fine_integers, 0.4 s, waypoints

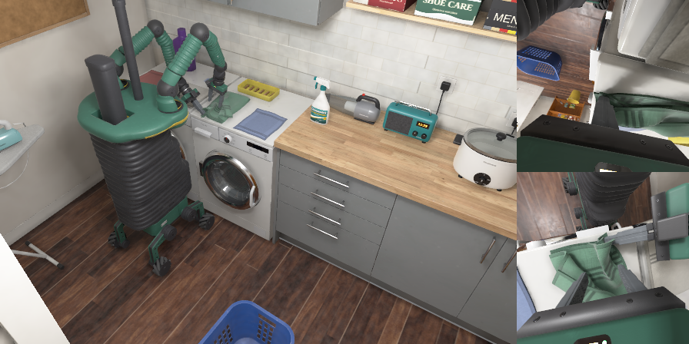R 434 -188 930, 0 23 -97, 0 97 23, 66. L 372 -137 873, 0 -72 -70, 100 0 0, 0. Base. Camera -1198 -1541 2205, 64 40 -66, 54 -84 1
43400,-18753,93020,-2,31176,3587,6619,37179,-13739,87250,17453,17547,-7406,0,0,0,0

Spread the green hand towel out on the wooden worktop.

42521,-17831,91647,1,31214,3290,6601,37185,-13733,86883,17254,17349,-7640,0,-2,16,1
